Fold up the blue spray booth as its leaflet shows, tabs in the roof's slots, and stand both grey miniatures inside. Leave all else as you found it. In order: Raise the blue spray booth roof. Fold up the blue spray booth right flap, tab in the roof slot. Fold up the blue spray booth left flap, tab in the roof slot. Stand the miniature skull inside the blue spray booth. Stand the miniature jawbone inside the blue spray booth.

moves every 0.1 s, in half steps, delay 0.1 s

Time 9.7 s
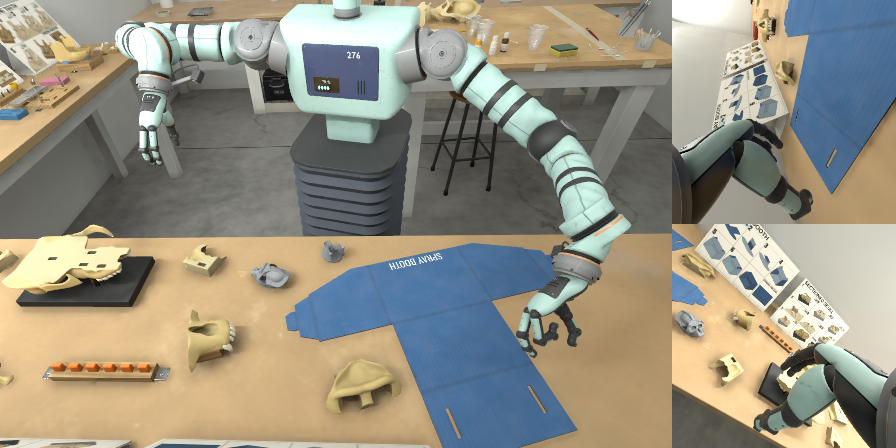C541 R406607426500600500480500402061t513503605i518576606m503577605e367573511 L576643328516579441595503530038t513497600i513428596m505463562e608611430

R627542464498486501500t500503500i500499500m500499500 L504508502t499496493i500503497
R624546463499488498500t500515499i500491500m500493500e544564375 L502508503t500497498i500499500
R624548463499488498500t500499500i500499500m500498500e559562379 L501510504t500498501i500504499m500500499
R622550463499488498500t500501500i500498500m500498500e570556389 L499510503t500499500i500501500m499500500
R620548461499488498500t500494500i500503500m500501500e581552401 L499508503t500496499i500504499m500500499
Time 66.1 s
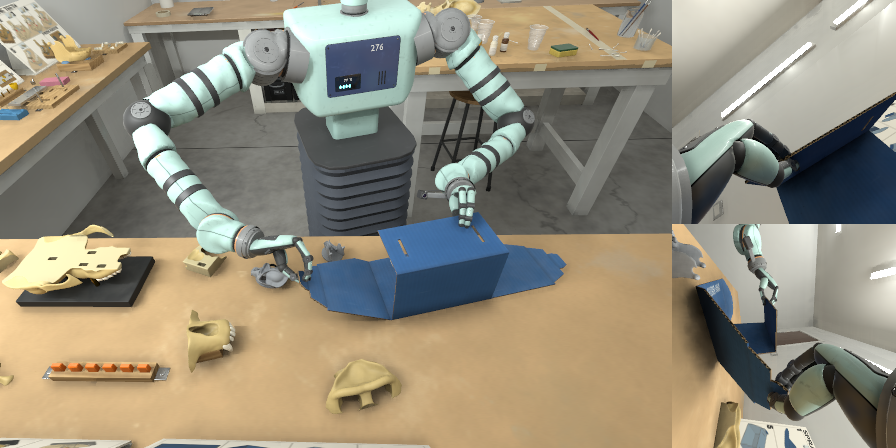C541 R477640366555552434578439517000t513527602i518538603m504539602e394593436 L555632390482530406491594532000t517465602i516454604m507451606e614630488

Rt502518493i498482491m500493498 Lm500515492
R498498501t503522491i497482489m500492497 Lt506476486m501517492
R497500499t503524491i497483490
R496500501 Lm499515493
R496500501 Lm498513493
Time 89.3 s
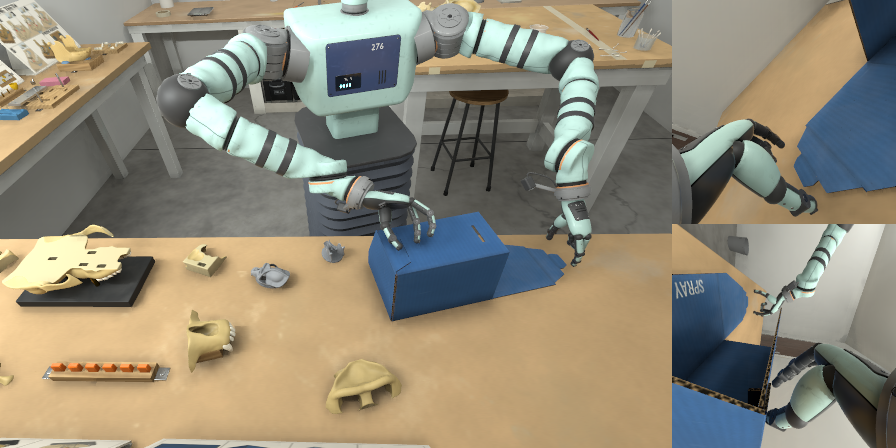C541 R527628376536553423592468522035t504511604i517546605m503571605e427572412 L615658395499600501477498597049t513504604i513423604m505463562e633589483

L498536501t500489497i500504502m500500499
L499528503t499501498i499501496m500501500
L499514503t500500496i500501497m500501500
Lt501495498i501506498m500500499
Lt502487498i502513498m500500497
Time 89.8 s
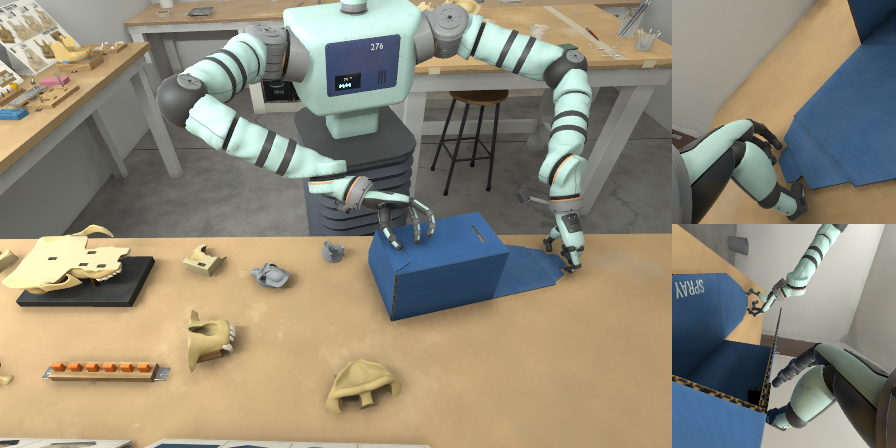C541 R527628376537553423592468522034t504512604i517546605m503571605e427573412 L615667395500600501477498597032t512491594i513430594m505464562e631594482

Lt502484497i502516496
L499506503t501489498i501510497m500500497
L498508501t501491495i501508495m500500497
L500508500501500502500t501494496i501505496
L500508500t501498497i500502498m500499498
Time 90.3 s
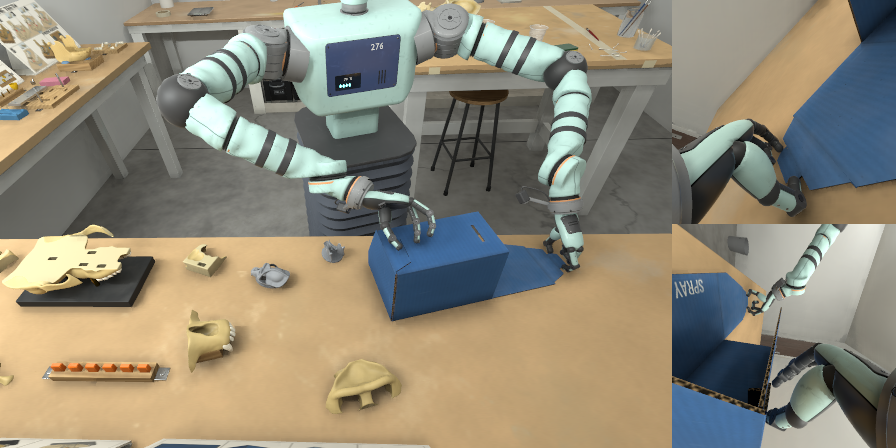C541 R527628376537553423592468522035t504512604i517546605m503571605e427573412 L615667395499600501477499597024t513486592i514436592m505464558e631594482

L498506501m500499500
L498504501502500499500
hold
Li500502500m500501502
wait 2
L500494500502500496500
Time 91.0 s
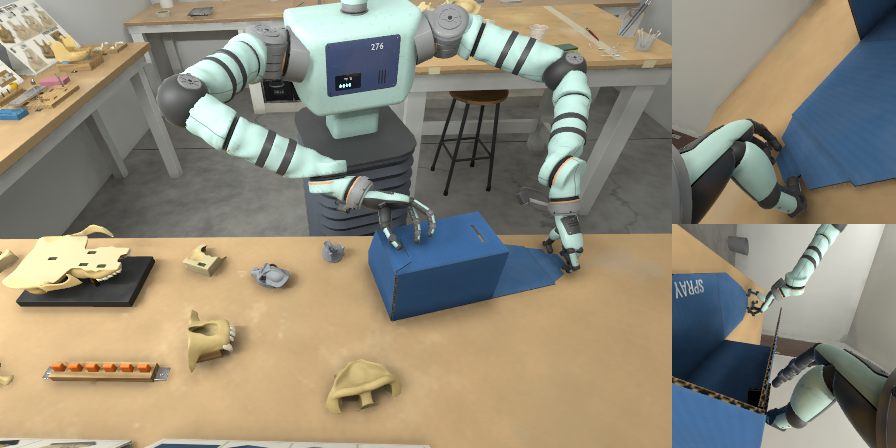C541 R527628376537553423592468522035t504511604i517546605m503571605e427573412 L615668395499600502477498597024t513486591i514436590m505464559e631595482

L498486501503500491500
L496472498503500483500t500496499i500504500
L493458497505500478500i501505500
L489452498507500474500t500495499i501506499m500500499
L484448498508500468500t500494499
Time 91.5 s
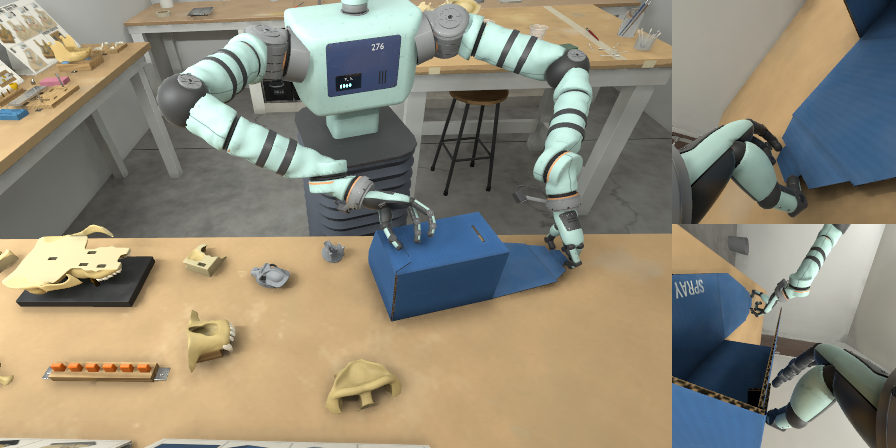C541 R527628376536553423592468522035t504511604i517546605m503571605e427572412 L615664395509600504477498597024t513486591i513436591m505464559e631592480

L482446498508500466500t500493499i501507498e486474468
L477444498508500466500t500492499i501508498e482470462
L473442496510500465500
L470442494510500465500t501491498i502509497m500499499
L467448493508502466500
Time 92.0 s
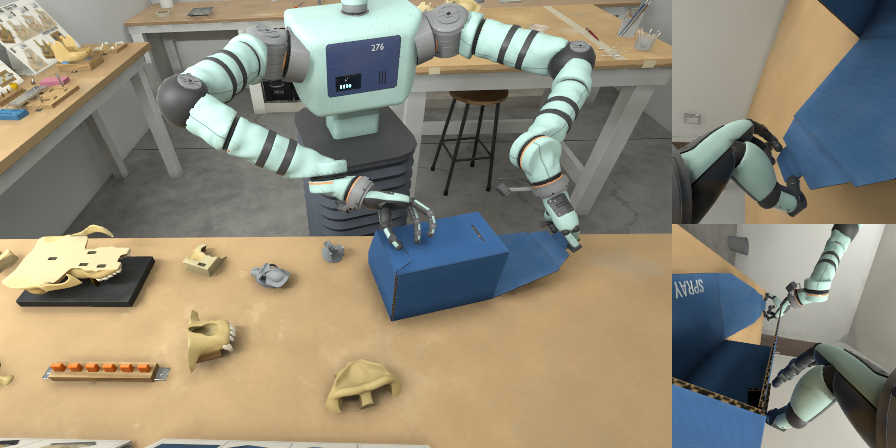C541 R527628376536553423592468522035t504511604i517546605m503571605e427572412 L611648394541591511476499597024t513486591i513436592m505464558e627585472

L468456495508502468500t501490497i502511496m500500498
L479474497505500482500
Lt500488497i501512496m500500499
L496496501502500499500
Lt501487496i502513495m500499499
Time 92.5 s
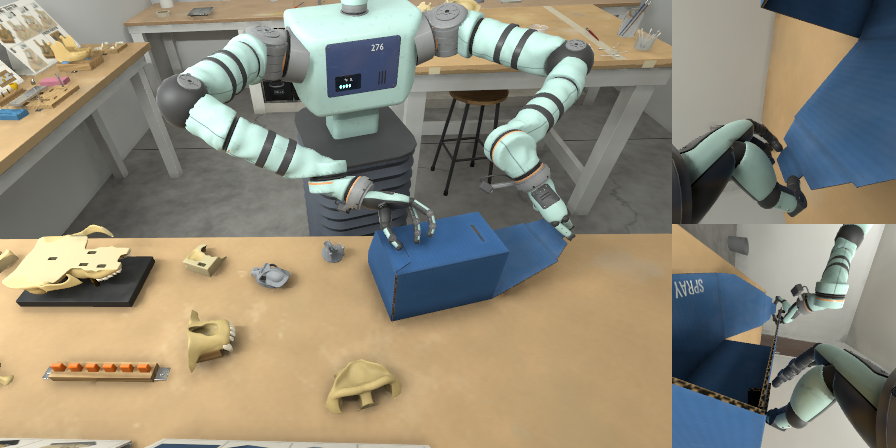C541 R527628376536553423592468522035t504512604i517546605m503571605e427572412 L606639393559579515476499597024t513486591i513436591m505463556e621582464

L498498501
Lt502490497i501507498m500500499
R498498501500500500500 Lt500506502i498492504m500501507
Lt500509503i498491505
hold
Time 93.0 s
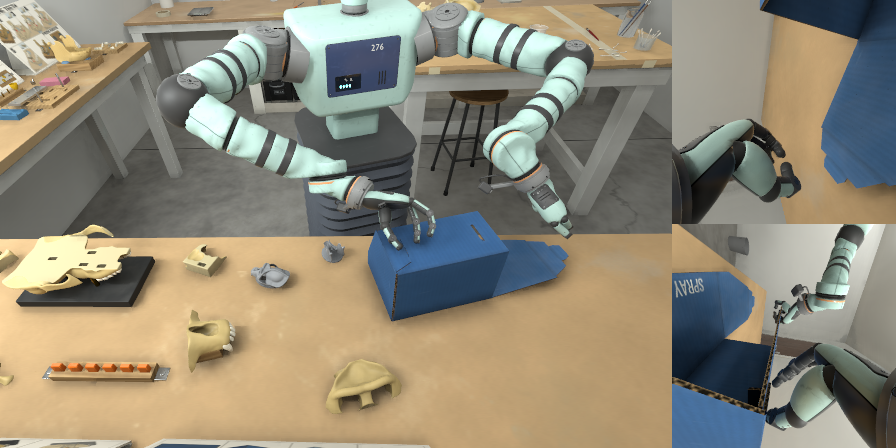C541 R527627376536553423592469522034t505512604i517546605m503571605e427572412 L606639393559579516476499597003t514472588i515449588m505463556e621582464

R499500503
hold
L498496501
Lt500501502i500498503m500500502
Lt500506509i500491510m499499513
Lt501517514i501480513m498484533
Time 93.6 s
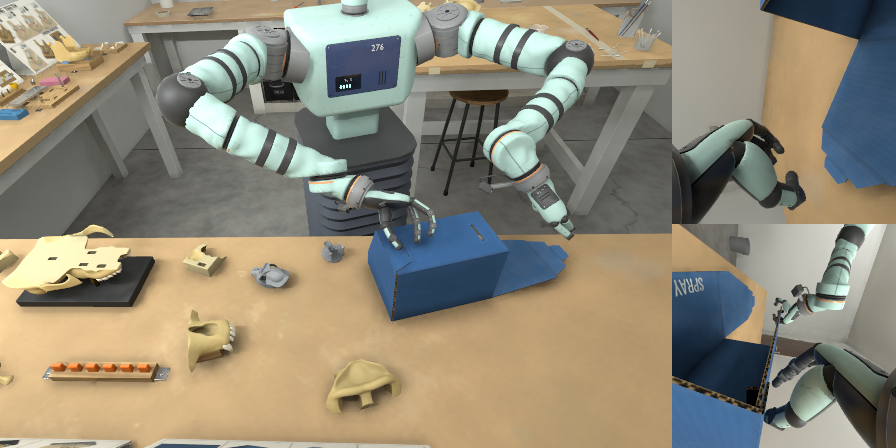C541 R527627376536553423592469522035t506511604i517546605m503571605e427572412 L606639393559579516476499597018t514482592i514439594m505464564e621582464

Lt500525511i502478509m498458539
Lt500522504i504483503m499451528
Lt498513499m500468510
Lt499506498i502496499m500482500
Lt499503499m500492499
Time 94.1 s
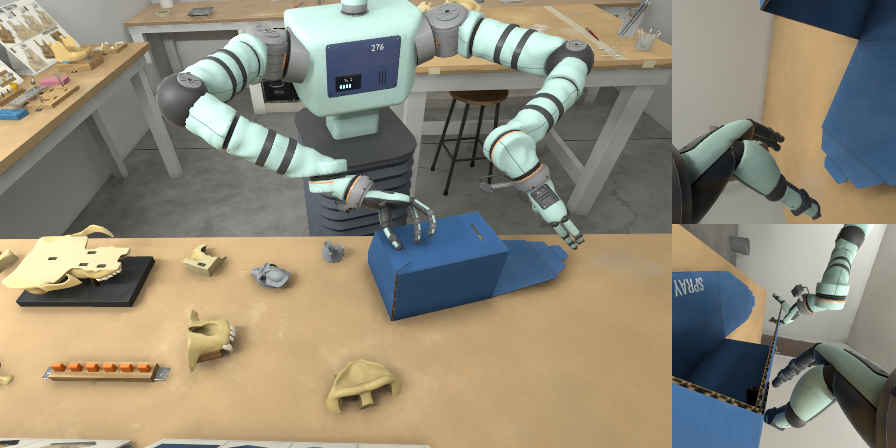C541 R527627376536553423592469522035t506511604i517546605m503571605e427572412 L606639393559579516476499597081t513509604i517413605m503417606e621582464

hold
L499498503498504501500t500492501i500503501m500504500
R498504501 L504504507494524502500t500486501i500509501m500511500
R500506500503500498500 L511510509489546502500t500484501i500512501m500512500
R501506502505502497500 L515512512485556503500t500486500i500511499m500512500
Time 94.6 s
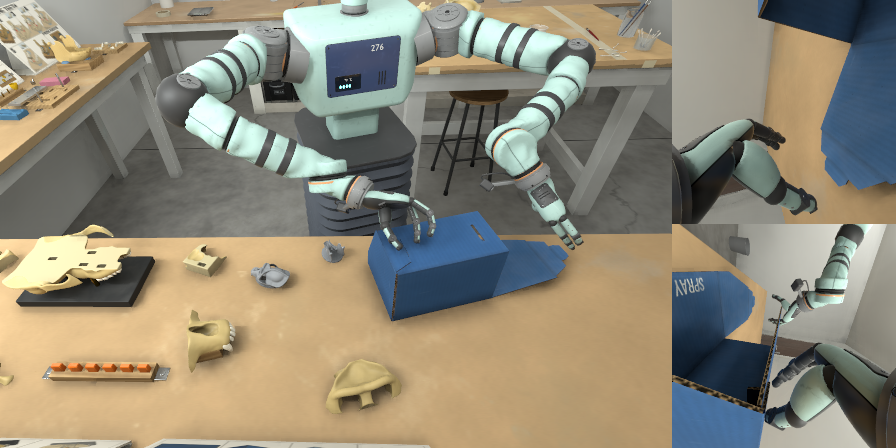C541 R526627376536553423592469522034t505512604i517546605m503571605e427572412 L607640393560580506489501599069t513501604i517418606m503419605e623582466

R503506501504502495500 L517512511486558504500t500493500i500509499m500511500
L517514511486560504500t500495500i500504500m500505500
R500506500503500498500 L517514511486560504500i500506500m500505500
L517514508486560504500t500492500i500504500m500501500e525490560
L519514507484560505500t500499500i500502500m500502500e519498554
